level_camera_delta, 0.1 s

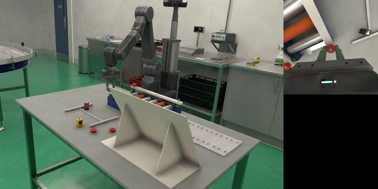R -174 453 1472, 0 100 0, -91 0 -42, 29. Base. Camera 569, 2 31 95, 100 -6 0

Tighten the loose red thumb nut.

R500500500500557500494
